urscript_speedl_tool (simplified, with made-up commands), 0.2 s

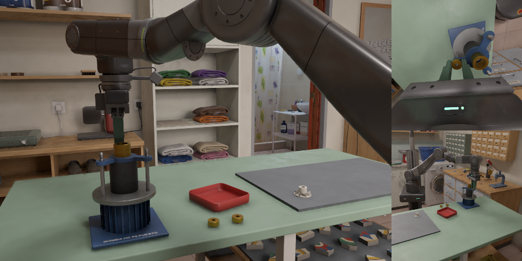R -172 141 719, 0 100 0, 24 0 -97, 24. Camera 318, 0 16 99, 100 1 0

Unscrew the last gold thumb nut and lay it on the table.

speedl(in_tool([0.000, 0.004, 0.000, 0.00, 0.00, -1.51]), a=5)
rq_move(209)
